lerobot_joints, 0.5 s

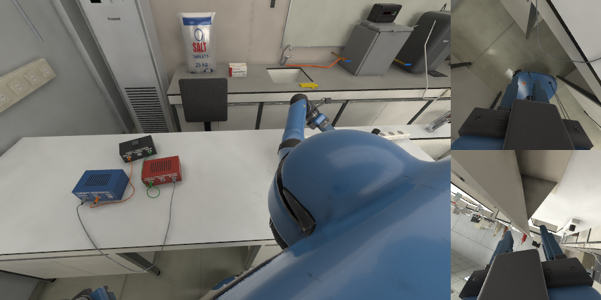R joints 61 57 43 -57 -99 -133, 223 -857 273, -75 -35 -56, 64 -58 -50, 56. L joints -3 -15 139 0 -111 3, 353 201 116, 22 -1 -98, 0 -100 1, 31. Torso joints 782. Base. Head -42 46. Camera 90 -54 809, 52 -46 -72, -67 -74 0
{"right_j1.pos": 61.1, "right_j2.pos": 56.9, "right_j3.pos": 43.2, "right_j4.pos": -57.1, "right_j5.pos": -98.9, "right_j6.pos": -133.3, "right_grip.pos": 59, "left_j1.pos": -3.1, "left_j2.pos": -15.3, "left_j3.pos": 139.4, "left_j4.pos": -0.1, "left_j5.pos": -111.4, "left_j6.pos": 3.1, "left_grip.pos": 33, "t1.pos": 781.7, "forward.pos": 0.0, "left.pos": 0.0, "turn_left.pos": 0.0, "pan.pos": -41.9, "tilt.pos": 45.9}

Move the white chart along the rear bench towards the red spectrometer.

{"right_j1.pos": 64.0, "right_j2.pos": 55.3, "right_j3.pos": 42.4, "right_j4.pos": -56.6, "right_j5.pos": -95.2, "right_j6.pos": -132.9, "right_grip.pos": 46, "left_j1.pos": -3.1, "left_j2.pos": -15.3, "left_j3.pos": 139.3, "left_j4.pos": -0.1, "left_j5.pos": -111.4, "left_j6.pos": 3.0, "left_grip.pos": 33, "t1.pos": 781.8, "forward.pos": 0.0, "left.pos": 0.0, "turn_left.pos": 0.0, "pan.pos": -41.9, "tilt.pos": 45.9}
